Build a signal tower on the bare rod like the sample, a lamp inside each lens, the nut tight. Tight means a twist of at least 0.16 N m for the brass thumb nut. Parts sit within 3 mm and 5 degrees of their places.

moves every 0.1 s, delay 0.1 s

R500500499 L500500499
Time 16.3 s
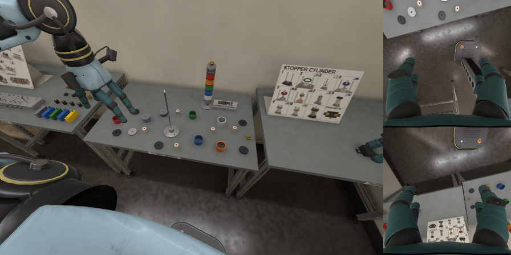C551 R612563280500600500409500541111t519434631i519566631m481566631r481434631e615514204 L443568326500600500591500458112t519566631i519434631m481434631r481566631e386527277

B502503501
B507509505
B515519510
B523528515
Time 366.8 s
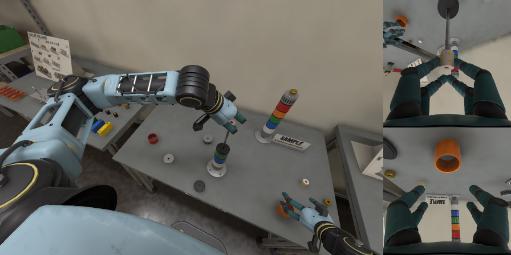C551 R600650281515572568402500521080t519452631i519548631m481548631r481452631e619561192 L534585328562574526460502592019t518517630i519482631m481494630r481505630e425559324

L499504500
L499504499
L499503499
L499503499
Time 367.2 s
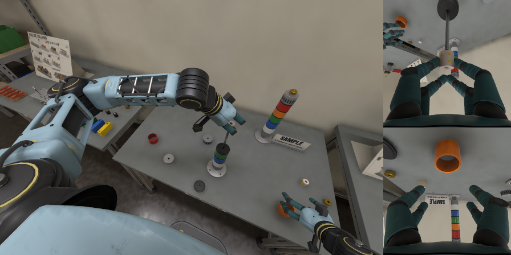C551 R600650281515572568402500521080t519452631i519548631m481548631r481452631e619561192 L534587328562574526460502592019t518517630i519482631m481494630r481505630e425560324

L499503500
L499504499
L499504500
L499505499
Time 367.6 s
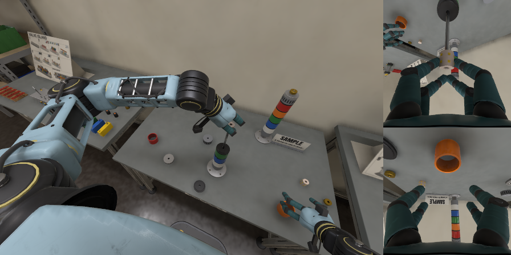C551 R600650281515572568402500521080t519452631i519548631m481548631r481452631e619561192 L534588328562574526460502592019t518517630i519482631m481494630r481505630e425560324

L499504500
L499504499
L499504500
L499504500
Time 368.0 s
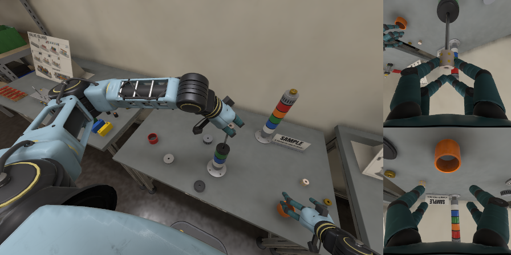C551 R600650281515572568402500521080t519452631i519548631m481548631r481452631e619561192 L534589328562574526460502592019t518517630i519482631m481494630r481505630e425561324

L499504500
L499504499
L499504500
L499504500t500490497i500522490
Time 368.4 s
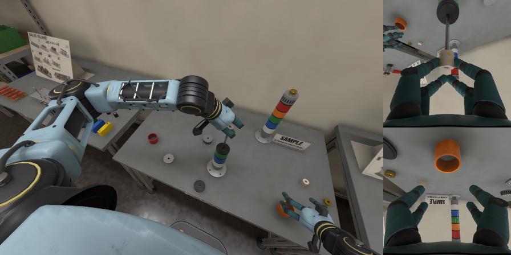C551 R600650281515572568402500521080t519452631i519548631m481548631r481452631e619561192 L534591328562574526460502592019t518517630i519482631m481494630r481505630e425562324

hold
L499499499
hold
hold
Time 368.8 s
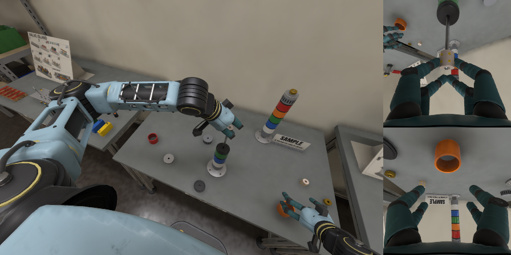C551 R600650281515572568402500521080t519452631i519548631m481548631r481452631e619561192 L534591328562574526460502592019t518517631i519482631m481494630r481505630e425562324

L499499500
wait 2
L499502500
L499504500
L499508500
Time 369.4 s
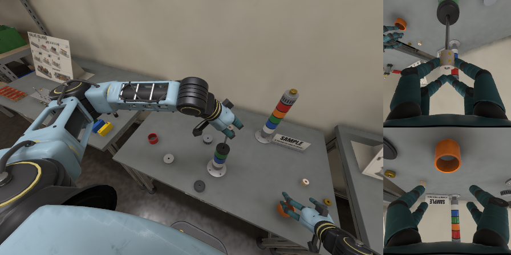C551 R600650281515572568402500521080t519452631i519548631m481548631r481452631e619561192 L534591328562574526460502592019t518517631i519482631m481494630r481505630e425562324

L499512499
L499516499
L499519500
L499520500
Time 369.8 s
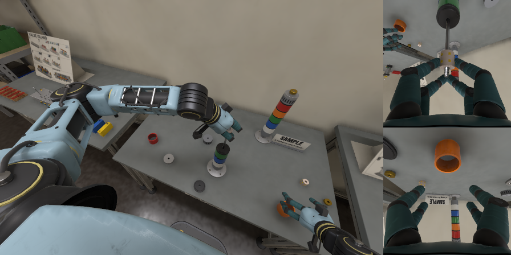C551 R600650281515572568402500521080t519452631i519548631m481548631r481452631e619561192 L534596328562574526460502592019t518517631i519482631m481494630r481505630e424564323

L499520499
L498519499
L498520500
L499520500
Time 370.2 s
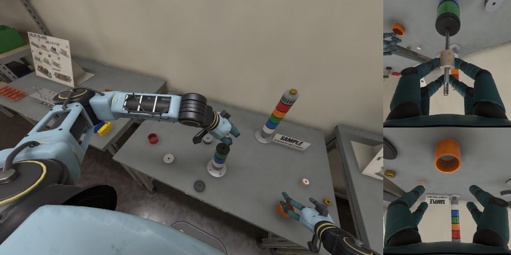C551 R600650281515572568402500521080t519452631i519548631m481548631r481452631e619561192 L534603328562574526460502592019t518517631i519482631m481494630r481505630e424567322

L498520500
L499520500
L499520500
L499519500
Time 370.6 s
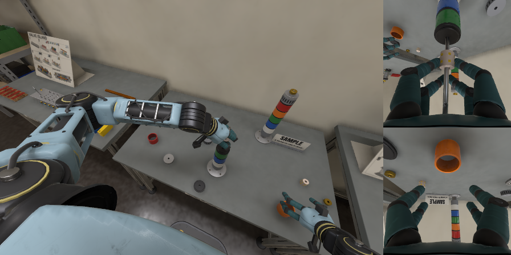C551 R600650281515572568402500521080t519452631i519548631m481548631r481452631e619561192 L534610328562574526460502592019t518517631i519482631m481494630r481505630e423570321

L499516499
L499513499
L499509500
hold
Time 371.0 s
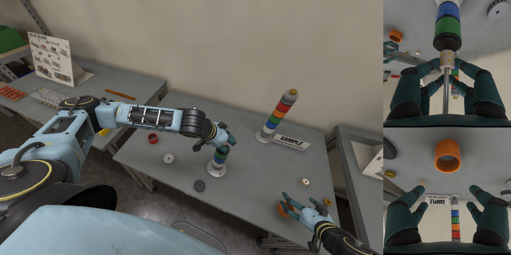C551 R600650281515572568402500521080t519452631i519548631m481548631r481452631e619561192 L534615328562574526460502592019t518517631i519482631m481494630r481505630e423572321

Lt500488496i500520491
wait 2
L499500500
L499501499
L499502499
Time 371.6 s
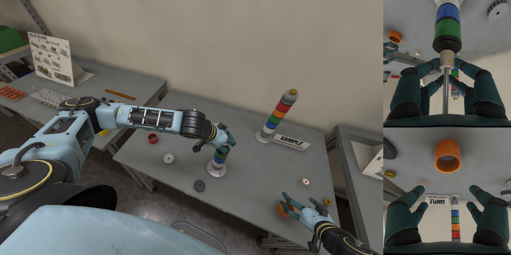C551 R600650281515572568402500521080t519452631i519548631m481548631r481452631e619561192 L534615328562574526460502592019t518517631i519482631m481494630r481505630e423572320

L499502499
L499502500
L499502500
L499502500
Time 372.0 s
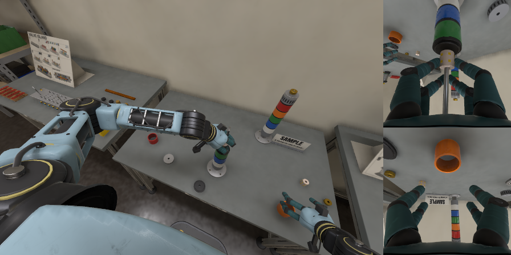C551 R600650281515572568402500521080t519452631i519548631m481548631r481452631e619561192 L534616328562574526460502592019t518517631i519482631m481494630r481505630e423573320

L499503500
L499503500
L499503500
L499503499
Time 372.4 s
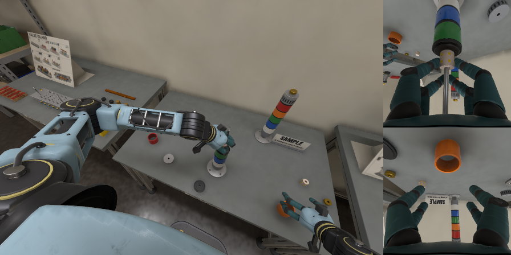C551 R600650281515572568402500521080t519452631i519548631m481548631r481452631e619561192 L534617328562574526460502592019t518517631i519482631m481494630r481505630e423573320

hold
L499503499
L499500500
hold
L499499500
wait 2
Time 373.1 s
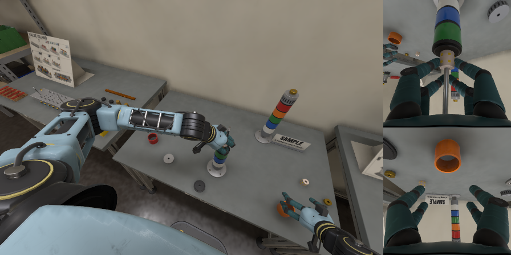C551 R600650281515572568402500521080t519452631i519548631m481548631r481452631e619561192 L534617328562574526460502592019t518517631i519482630m481494630r481505630e423573320

hold
Lt500490497i500518493m500515492r500485492
Lt500495499i500508498m500507497r500493497
Lt500501500i500499500m500499500r500501500
Lt500503500i500498500m500497500r500503500
Lt500505500i500496500m500496500r500504500
Lt500513500i500487500m500481500r500519500
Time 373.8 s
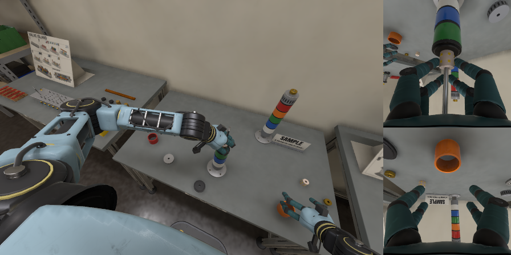C551 R600650281515572568402500521080t519452631i519548631m481548631r481452631e619561192 L534617328562574526460502592025t518520631i519479631m481492630r481508630e424573320

Lt500523500i500475500m500469501r500531501
Lt500526500i500472500m500465501r500536501
Lt500517500i500483500r500526500
Lm500486499
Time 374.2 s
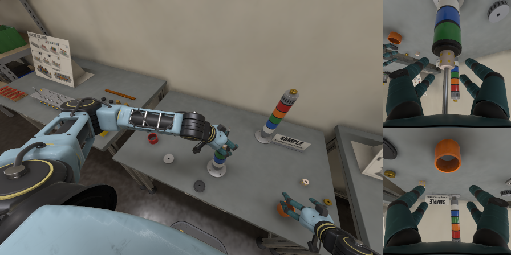C551 R600650281515572568402500521080t519452631i519548631m481548631r481452631e619561192 L534617328562574526460502592077t518547631i519453632m481458632r481542632e423573320

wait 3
Lm500499500
hold
hold
L496500498
L492501496
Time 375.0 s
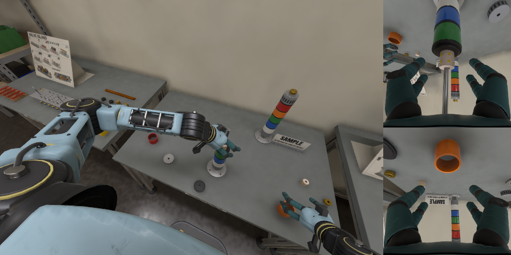C551 R600650281515572568402500521080t519452631i519548631m481548631r481452631e619561192 L534617328562574526460502592080t518548631i519452631m481452631r481548631e423573320

L485501494
L477502491
L468504488
L461506486
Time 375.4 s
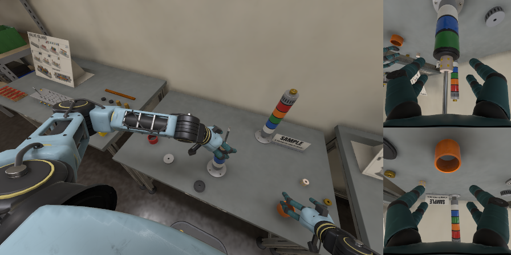C551 R600650281515572568402500521080t519452631i519548631m481548631r481452631e619561192 L529618326562574526460502592080t518548631i519452631m481452631r481548631e419573318

L456509490500497500500
L455511497500494500500
L456513507500492500500
L458514516500491500500
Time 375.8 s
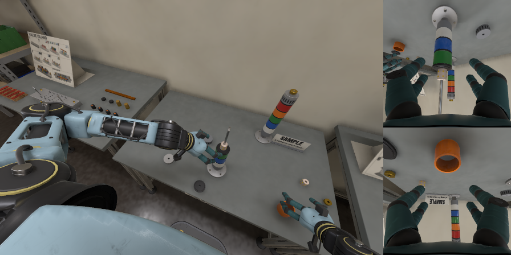C551 R600650281515572568402500521080t519452631i519548631m481548631r481452631e620561192 L513621324561574529455502589080t518548631i519452631m481452631r481548631e404569310

L460514521500491500500
L461515524501490500500
L462515526501490500500
L462515526501490500500
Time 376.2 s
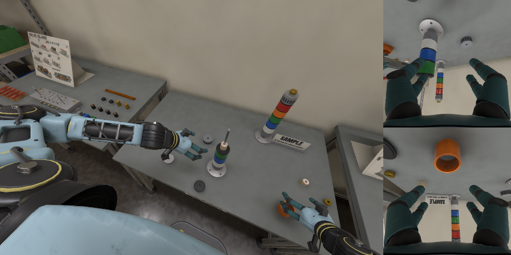C551 R600650281515572568402500521080t519452631i519548631m481548631r481452631e620561192 L500626332558573536446501584080t518548631i519452631m481452631r481548631e396564303

L462515527500491500500
L462515527500491500500
L462515527501491501500
L462515526501490501500
